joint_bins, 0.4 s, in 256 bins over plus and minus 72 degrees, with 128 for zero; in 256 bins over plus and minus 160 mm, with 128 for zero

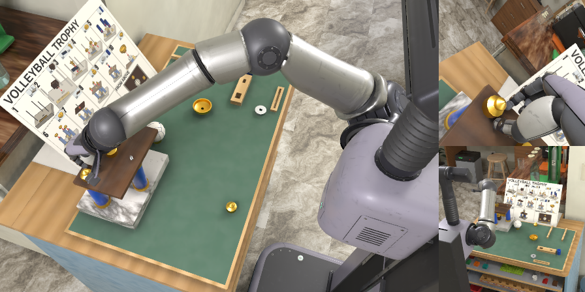R joints 128 -11 32 69 -58 -39 64, 616 76 177, 0 0 -100, 100 -3 0, 8, tips 13 24 104, 13 53 105, 5 36 60, -9 34 55. Torso joints 741. Base. Camera 207 372 866, 19 -53 -83, -94 -33 -1

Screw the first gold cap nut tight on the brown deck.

129 128 129 127 129 126 127 55 128 124 128 127 133 128 128 128 128 128 128 128 128 128 128 128
